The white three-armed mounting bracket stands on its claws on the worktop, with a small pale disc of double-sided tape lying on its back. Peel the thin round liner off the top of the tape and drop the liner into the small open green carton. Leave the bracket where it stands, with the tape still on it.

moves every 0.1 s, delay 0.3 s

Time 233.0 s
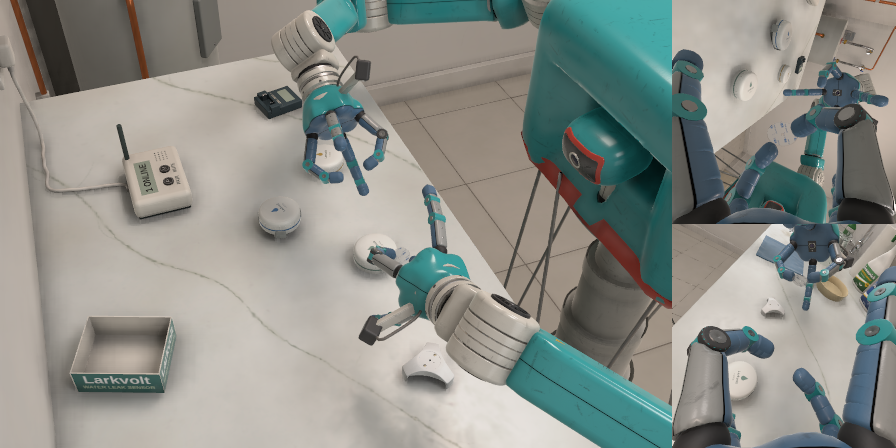C544 R506666439532542415408534482028t500479611i592500612m500521611r408500612e515663549 L519668405466537587415448489022t500517611i585500616m500483611r415500617e600657323

R504506487500504481500 L497504504499504519500
R505505486500504481500 L497504504499504519500
R505505486499504481500 L498503504500504519500
R505505486499504482500 L498504504500504519500
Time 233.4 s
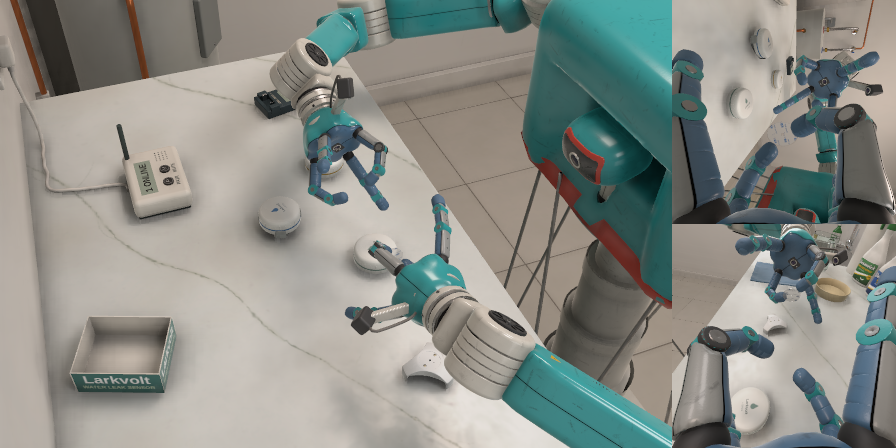C544 R507669433536530412420558487028t500479611i592500612m500521611r408500612e515669545 L517670407462527589433426494022t500517611i585500616m500483611r415500617e600667325

R505504486499504482500 L498504505500504519500
R505505485499504481500e503511490 L498504505500504519500
R505505485500504481500e503511490 L498505504500504519500
R506504485500504482500e504513490 L499504504500504519500
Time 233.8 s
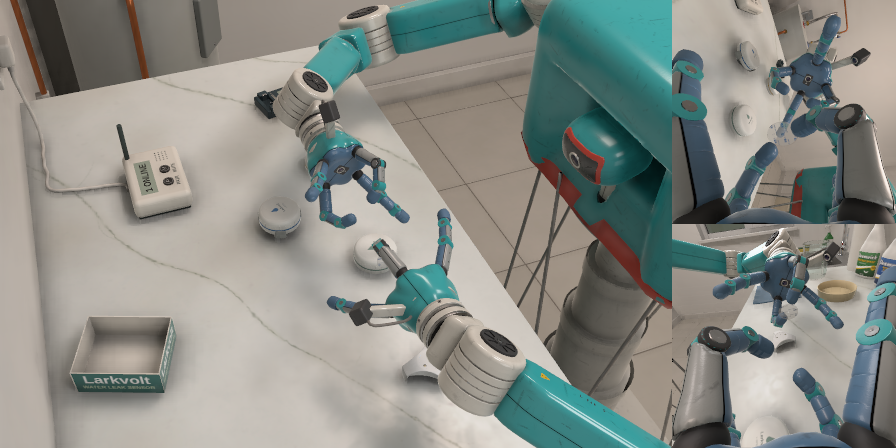C544 R509672428538520410436577490028t500479611i592500612m500521611r408500612e516675541 L516672408461518591453412497022t500517611i585500616m500483611r415500617e601678329

R505503488499503484500e505513491 L499503503500503517500
R505503490499503486500 L499502503499502514500
R504502492500502490500 L500502503499502510500
R503501494500501493500 L500501502500502507500
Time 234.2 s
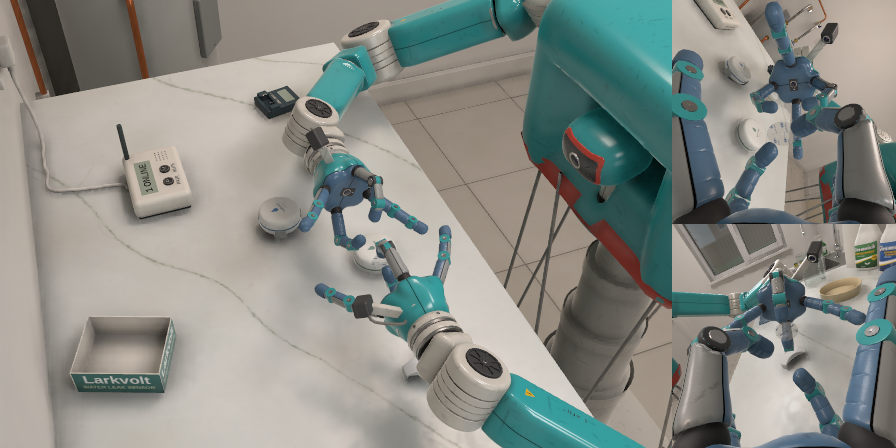C544 R511674420536507407462592493028t500479611i592500612m500521611r408500612e518680536 L515674410464506593483402499022t500517611i585500616m500483611r415500617e600688336

L500500501500501504500
R501498500500501499500
R501498501
hold
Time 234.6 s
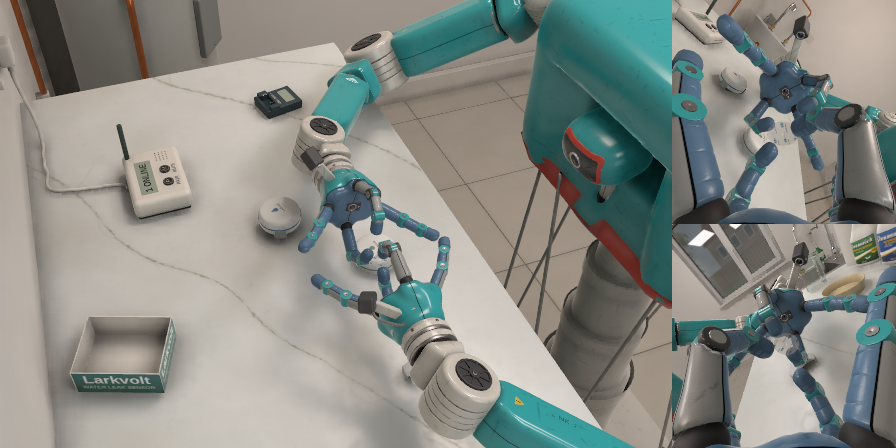C544 R512676416534501406478597493028t500479611i592500612m500521611r408500612e519684534 L514676411466500594499400500022t500517611i585500616m500483611r415500617e600693340

hold
hold
R501497501
R502496501
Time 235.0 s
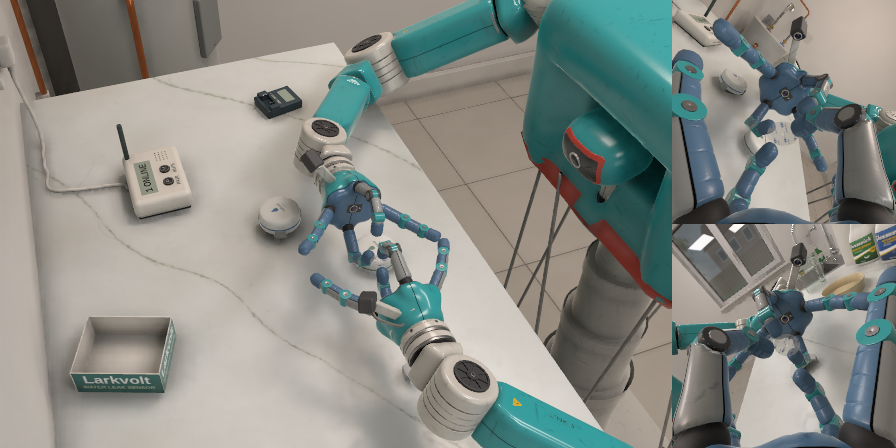C544 R512676416534500406479597493028t500479611i592500612m500521611r408500612e519684534 L514676411466500594500400500022t500517611i585500616m500483611r415500617e600693340

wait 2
R501498500
hold
R501498499t500501499m500498499
R502499495i502500498m500497499r498500498
R503500492i504500497m500498499r496500497
R503500491t500501500i502500498m500498499r498500498 L501498500
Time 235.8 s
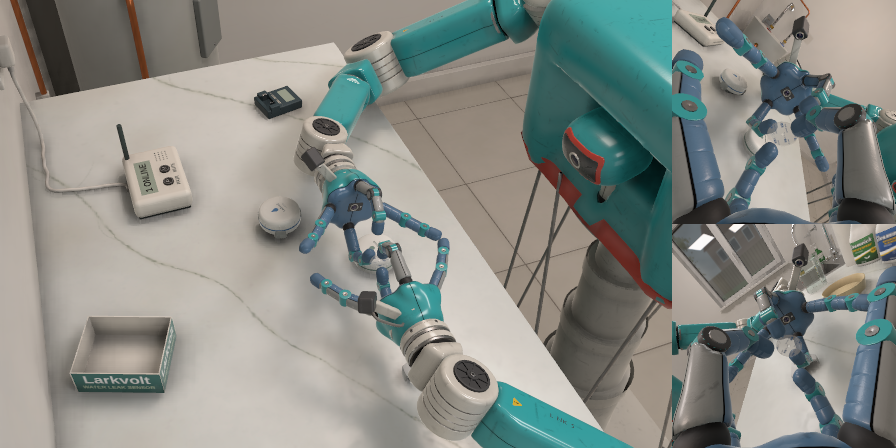C544 R512675416534500406479597493028t500479611i592500612m500521611r408500612e519684534 L514676411466500594500400500022t500517611i585500616m500483611r415500617e600693340

R502500492t500500501i504500496m500501501r496500496
R502500494m500501501
R502499496i503500497r497500497
hold
